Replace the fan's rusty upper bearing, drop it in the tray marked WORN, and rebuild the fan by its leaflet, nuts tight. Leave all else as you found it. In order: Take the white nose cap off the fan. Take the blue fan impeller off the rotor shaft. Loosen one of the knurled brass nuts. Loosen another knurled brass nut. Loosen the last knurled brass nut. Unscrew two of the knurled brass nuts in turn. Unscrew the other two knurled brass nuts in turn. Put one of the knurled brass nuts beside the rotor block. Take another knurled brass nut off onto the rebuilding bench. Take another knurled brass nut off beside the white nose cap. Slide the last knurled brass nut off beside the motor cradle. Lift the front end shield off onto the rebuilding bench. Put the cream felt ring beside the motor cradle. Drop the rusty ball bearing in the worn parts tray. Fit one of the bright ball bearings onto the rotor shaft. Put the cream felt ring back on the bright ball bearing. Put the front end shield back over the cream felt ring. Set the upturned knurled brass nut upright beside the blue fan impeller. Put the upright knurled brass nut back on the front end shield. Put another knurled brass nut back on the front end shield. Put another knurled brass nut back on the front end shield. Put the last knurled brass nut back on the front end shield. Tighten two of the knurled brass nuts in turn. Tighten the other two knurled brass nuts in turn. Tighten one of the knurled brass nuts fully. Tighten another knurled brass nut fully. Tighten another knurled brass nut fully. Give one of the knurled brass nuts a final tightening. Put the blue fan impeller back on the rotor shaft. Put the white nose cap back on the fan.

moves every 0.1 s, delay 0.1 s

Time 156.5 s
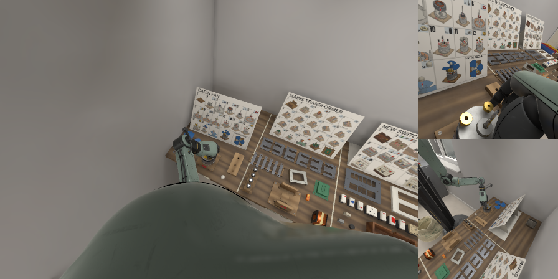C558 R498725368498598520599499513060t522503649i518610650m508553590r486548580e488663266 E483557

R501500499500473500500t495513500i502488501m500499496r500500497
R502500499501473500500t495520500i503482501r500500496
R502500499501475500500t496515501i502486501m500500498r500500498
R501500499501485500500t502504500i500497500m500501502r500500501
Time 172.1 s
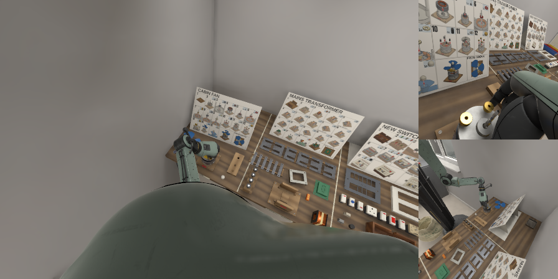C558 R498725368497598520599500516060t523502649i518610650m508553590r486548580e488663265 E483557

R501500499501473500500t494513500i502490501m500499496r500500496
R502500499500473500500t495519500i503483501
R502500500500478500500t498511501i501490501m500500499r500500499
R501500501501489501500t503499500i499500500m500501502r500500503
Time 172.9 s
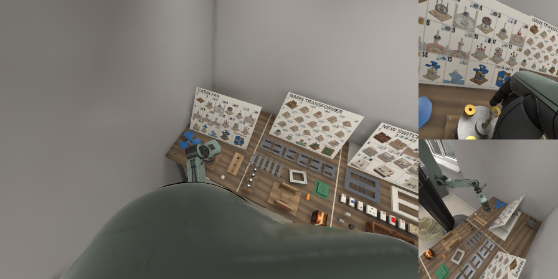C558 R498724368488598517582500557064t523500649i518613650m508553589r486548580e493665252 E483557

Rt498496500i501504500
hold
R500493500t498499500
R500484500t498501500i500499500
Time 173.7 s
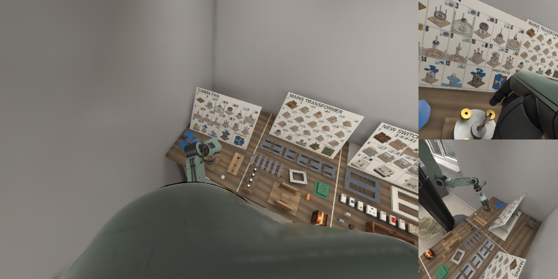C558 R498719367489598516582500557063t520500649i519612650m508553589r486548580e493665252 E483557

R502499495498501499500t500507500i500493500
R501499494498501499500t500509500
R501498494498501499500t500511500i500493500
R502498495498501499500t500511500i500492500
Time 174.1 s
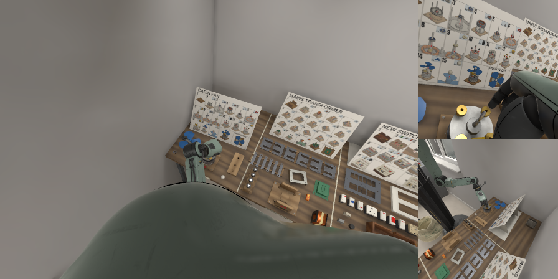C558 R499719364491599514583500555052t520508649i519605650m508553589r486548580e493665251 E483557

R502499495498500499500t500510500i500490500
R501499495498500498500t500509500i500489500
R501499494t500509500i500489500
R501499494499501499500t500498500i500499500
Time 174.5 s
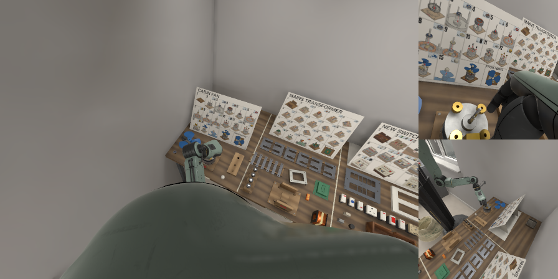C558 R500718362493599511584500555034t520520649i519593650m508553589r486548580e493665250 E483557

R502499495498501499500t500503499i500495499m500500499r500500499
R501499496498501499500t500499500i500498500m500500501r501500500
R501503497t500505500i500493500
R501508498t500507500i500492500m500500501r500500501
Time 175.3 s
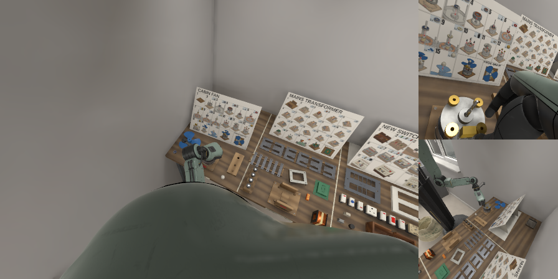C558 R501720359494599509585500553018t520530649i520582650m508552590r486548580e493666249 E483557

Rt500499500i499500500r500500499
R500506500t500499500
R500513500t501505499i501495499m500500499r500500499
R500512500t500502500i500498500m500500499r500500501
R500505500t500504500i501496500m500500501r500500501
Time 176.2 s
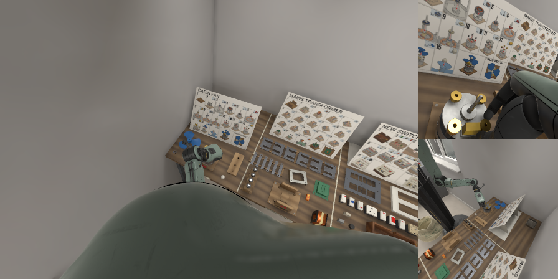C558 R501724359494599509585500553011t519535649i521576650m508552590r486548580e493666249 E483557

Rt500502500i500499500
Rt501506498i501496498m500500499r500500499
Rt501510497i501492497m500499496r500500496
Rt502512496i502490496
R500500501500491500500t501508498i501493498m500500496r500500496
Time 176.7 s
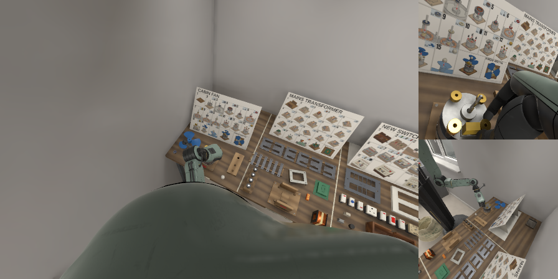C558 R501724359494599509585500553007t519537649i521574650m508552589r486549579e493666249 E483557

R500500501500478500500t501505499i501496499m500500496r500500497
R501499501500472500500m500500496r500500497
R501499501501472500500t501507499i501494499m500500496r500500497
R500500501501474500500t499509498i501493498m500500496r500501497
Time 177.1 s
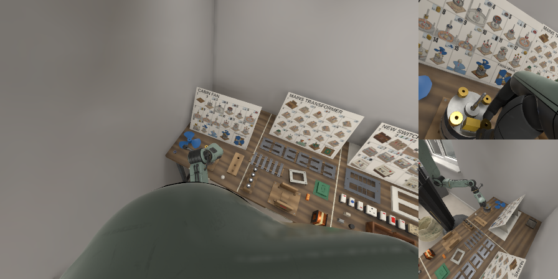C558 R500724360492600506567501574007t521537649i521574650m508552583r486549574e494666245 E483557

R500500500500475500500t499510497i501492498m500500496r500501497
R501500500500475500500t498511496i501491497m500500496r500501497
R501499500501482500500t498512496i502489497m500501497r500501497
R501497500t496512497m500501498
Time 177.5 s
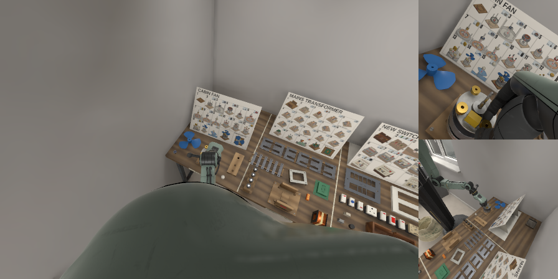C558 R500724360491600503534500594006t523538649i521573650m508552579r486550570e494666242 E483557

R501496500500498501500m500501498r500501498
R501494500m500501499r500502499
R501493500
Rt497513496i501488496
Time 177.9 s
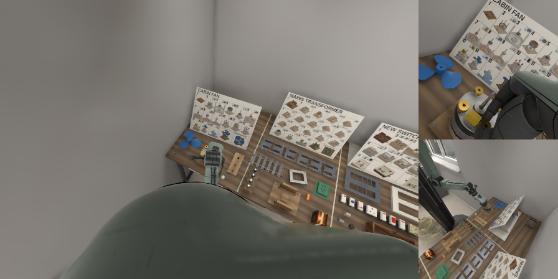C558 R500723360490599503527500596006t521538649i522572650m508553576r486551568e494666242 E483557

Rt501509498i501491498
Rt502505499i500495499r500499500
Rm500500501r500499501
R503492502500501500500m500500502r500499502
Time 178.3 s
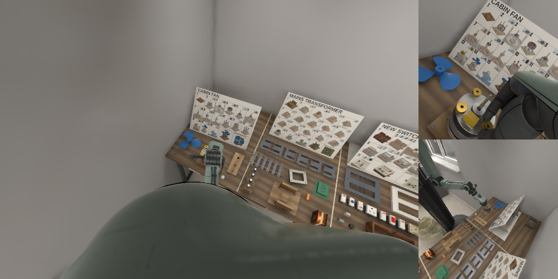C558 R500722360490599503527500596006t518539649i522573650m508554576r486552568e494666242 E483557

R509480505i501494498
R521487513500502500500t501506498i501493498
R536508523500504500500i501494498
R545524529499506500500
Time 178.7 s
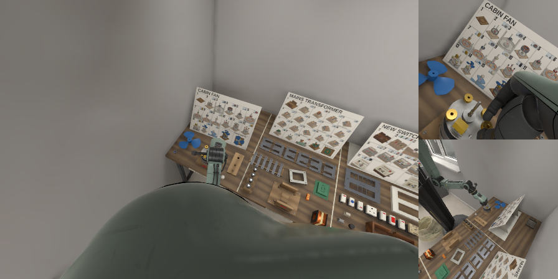C558 R505717363490599504529499596006t518538649i521573650m508554578r486551569e495666246 E483557

R547527530500506499500t502507498i501493498
R544527527500506499500t502508498i501492498m500500499r500500499
R539528523501506499500t502510498i501490497
R529528517501504499500t501511498i501489497r500501498
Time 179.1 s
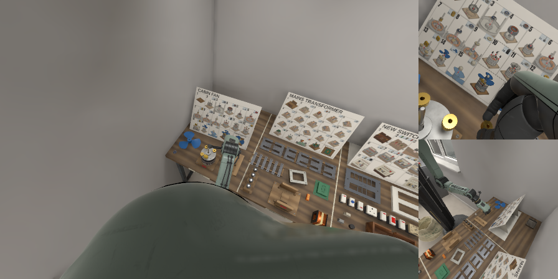C558 R525728375490599503537501593006t519539648i522573650m508554578r486551569e500664261 E483557

R516529509t501512497i501488496m500500499
R506525504t502513496i502487496
R500517501
R499508500
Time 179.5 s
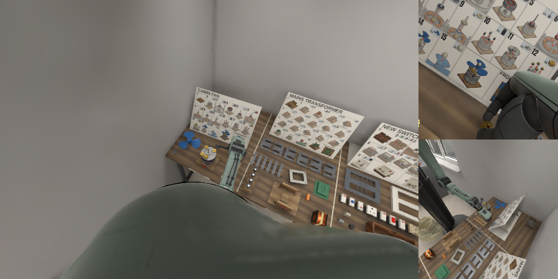C558 R534741380490599503540501592005t519539649i521572650m508554576r486552567e504661270 E483557

R499503499t502510497i502489497
Rt501506498i501493498
Rt501505499i501495498m500500501r500499501
R500500500
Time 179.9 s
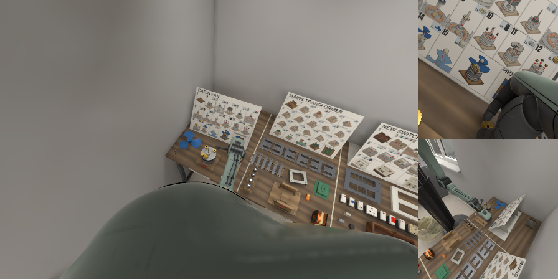C558 R534743380491599504540500592005t519539648i521572650m508554576r486552567e504661270 E483557

R500504500m500500502r500499502
R500511500
R500511500
hold
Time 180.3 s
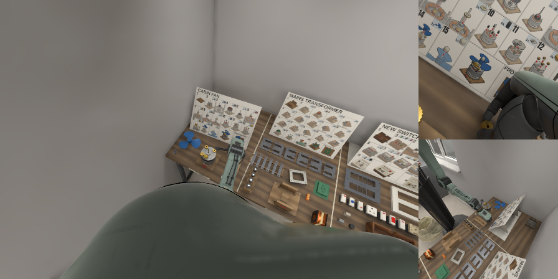C558 R534745380491599504540500592006t519538649i522573650m508554578r486551569e504661271 E483557

hold
hold
Ri500495499
Rt500503500i500497500
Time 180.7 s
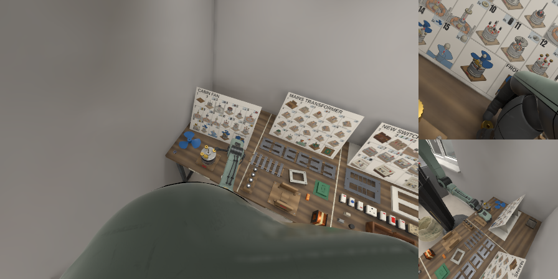C558 R534746380491599504540500592006t519538649i522573650m508554578r486551569e505661272 E483557

Rt500499500i501500500
Ri500500499
Ri500501499
Rt500499500
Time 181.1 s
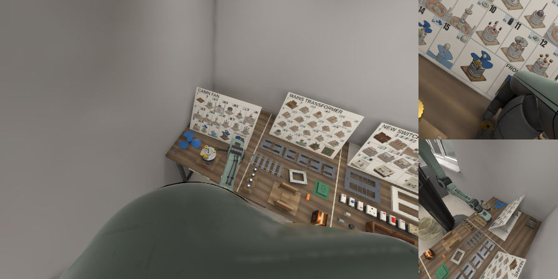C558 R534746380491599504540500592008t519537649i522574650m508554578r486551569e505661271 E483557

Rt500498500i500502500
Rt500494500i499505501m500500501r500500501
Ri499506501m500501504r500498505
Rt500497500m500499508r500499506
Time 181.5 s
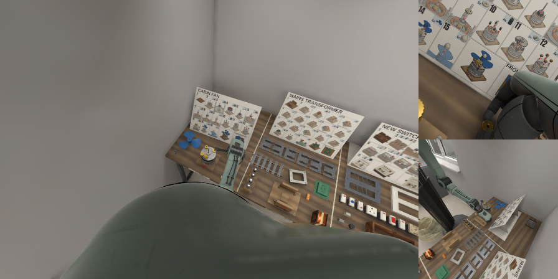C558 R534746380491599504540500592011t519535649i521576649m508554578r486551570e505661271 E483557

Rr500499506
Rm500500503r500499505
Rm499500503r500499504
hold
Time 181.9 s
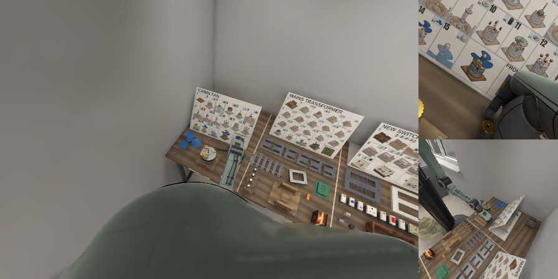C558 R534746380491599504540500592016t519532649i520581650m508553586r486549577e505661271 E483557

R500499500
R499489500m500500502r500500501
R498475499
R492463498499502498500
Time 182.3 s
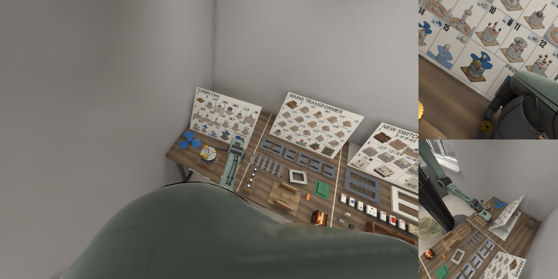C558 R533744380491599504540500592016t519532649i521581650m508553588r486548579e504661271 E483557

R483457496497504495500m500500501
R473456493494505492500
R463459491492507490500
R456463489491509488500
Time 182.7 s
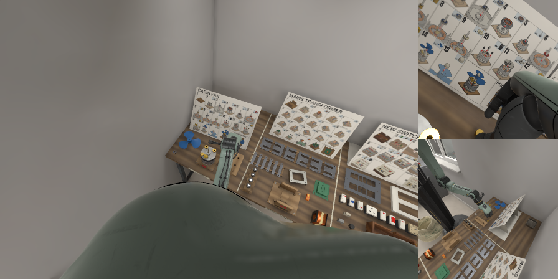C558 R527727378498600501544500590016t519532649i521581650m508553589r486548580e499663265 E483557

R454463489491510487500
R454463489490510487500t501501500i500499500
R452464489489510486500
R452468489489510486500
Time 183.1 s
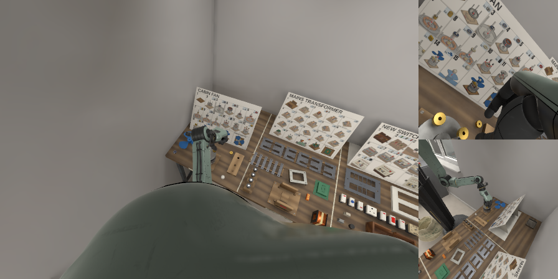C558 R508710372516598487557501582016t519532649i521581650m508553589r486548580e492663267 E483557

R457484490490510487500
R466502492492508490500
R479518495495504494500
R490527497
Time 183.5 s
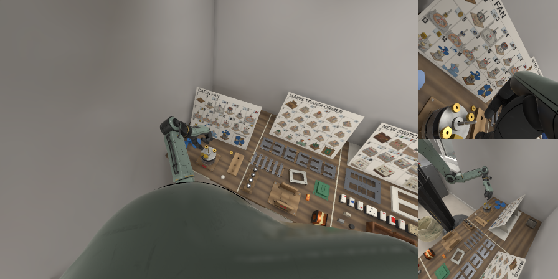C558 R491703367531591472568499573015t520532649i521580650m508553589r486548580e482659277 E483557

R497531498
R499530500
R500524501500500501500
R500516500
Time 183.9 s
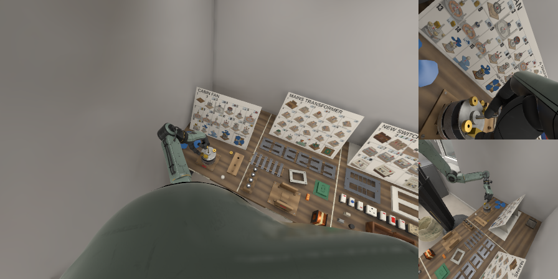C558 R488716366532590470569499572015t520532649i521580650m508553589r486548580e480658278 E483557

R500508500
hold
hold
hold
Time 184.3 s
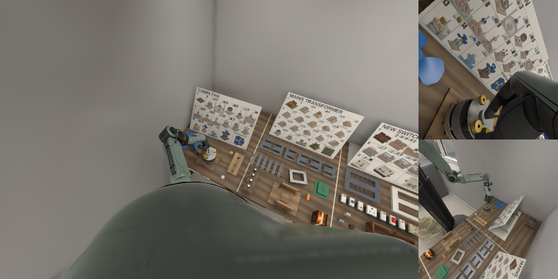C558 R488720367532590470569500572015t520532649i521580650m508553589r486548580e481658279 E483557

R500508499
R500515499t500502500i500497500
R500511500t500506500i500494500
Ri500495500
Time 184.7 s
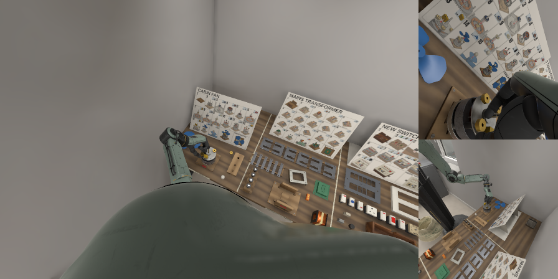C558 R488723366532590470569500572014t520533649i521579650m508553590r486548580e481658279 E483557

Rt499505500i500495500
Rt500500499i501494500
Rt500504499i500497499
Rt501509498i501493498m500500498r500500498
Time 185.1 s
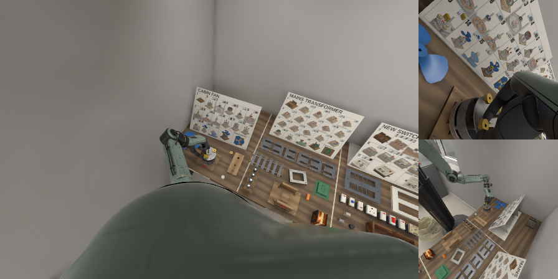C558 R488724366532590470569500572008t519536649i521574651m508553590r487548580e480658279 E483557

Rt501514496i502489496m500500496r500500496
R499500499500498500500t501515496i502488496
R499500499500486500500t501515496i502487496m500500496r500500496
R499500499500474500500m500500496r500500497
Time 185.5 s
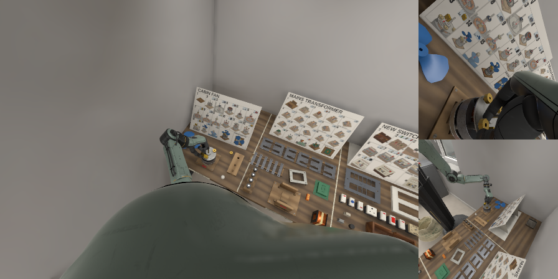C558 R488724366533590471566500575006t520538649i521573650m508553586r487549576e481658278 E483557

R499500498500469501500t501512497i502489497m500500496r500500497
R499500497500468501500t501514496i502488496m500500496r500501497
R499500498501468500500i502487496m500500496r500501497
R499501498501470500500t500510497i501490497m500500498r500500498
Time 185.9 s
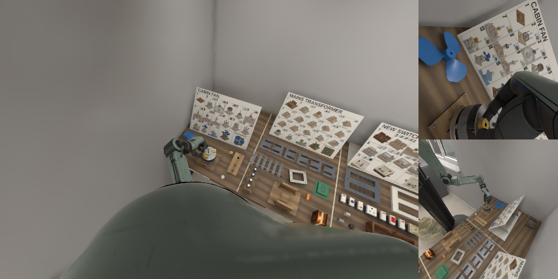C558 R488724366542590488526501597006t520538649i521573650m508553581r487549572e486663264 E483557

R499500499501481500500t500503499i500497499m500500501r500499501
Rt500499500i500501500r500499502
R500500501500499501500m500500502
Rt500499500i500501500
